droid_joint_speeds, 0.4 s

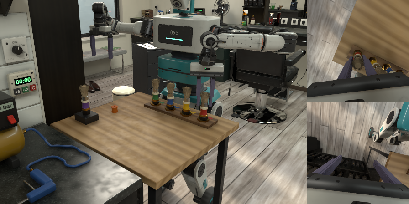R joints 115 100 -85 129 -74 115 -147, 255 -422 179, 0 0 -100, 0 100 0, 128. L joints 103 71 -97 124 96 -92 -97, 366 301 96, 0 0 -100, 51 -86 0, 38. Torso joints 353. Base. Camera 1379 803 542, -74 -56 -37, -61 80 0

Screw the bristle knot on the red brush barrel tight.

[-0.01, 0.01, -0.01, 0.01, -0.01, -0.01, 0.00, 0.00, -0.11, 0.02, 0.10, 0.01, -0.03, -0.01, -1.97, 0.73, 0.005, 0.000, 0.000, 0.000]
